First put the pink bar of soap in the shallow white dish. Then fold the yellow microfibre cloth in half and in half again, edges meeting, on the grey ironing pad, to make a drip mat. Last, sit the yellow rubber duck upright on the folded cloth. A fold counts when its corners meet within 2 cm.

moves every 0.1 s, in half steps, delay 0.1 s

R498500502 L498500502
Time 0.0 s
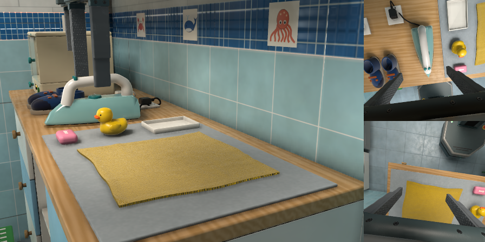C514 R464520413500600500454500589128e419464341 L424516538500600500546500411128e351461579

R493504509500506500500 L485500508
R487510523502514502494 L467500522
R477518540502524504500 L442502543
R469522557501534508497 L420502561
R465528568503542508500 L406502573
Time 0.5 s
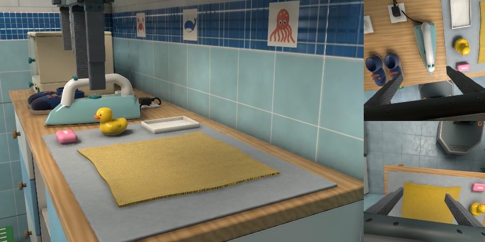C514 R462522416498600501462499593119e420465343 L419516542500600500546500411128e348461583

R463530572503544508496 L398500578
R463532572503546508500 L398500578e397502570
R463530572503546510496 L398500574
R463532574505546511500 L411502566
R463532572505546511497e518506536 L429502552
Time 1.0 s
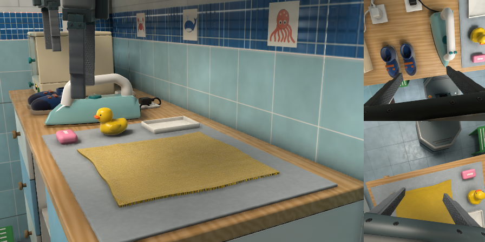C514 R455528431492600504494496600111e425466351 L399516557501600500546500411128e328463598

R465532572505546509500 L453502535
R465532572505546509496
R465532572505544509500
R465532572505544511497
R465530574503544510500
